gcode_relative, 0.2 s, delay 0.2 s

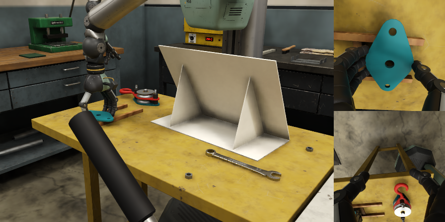R 462 -299 1002, 0 0 -100, -94 -33 0, 72, tips 0 -46 145, 23 103 129, 0 44 147, -23 102 129. L 576 71 888, 0 0 -100, 93 36 0, 80, tips 0 49 145, 23 -42 146, 0 -48 147, -23 -43 146. Base. Camera 864 1139 1263, -44 -84 -32, -89 46 0

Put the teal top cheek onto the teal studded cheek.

T2 G91 G1 X0.1 Y-0.3 Z4.9 A0.0 B0.0 C0.0 S64.8
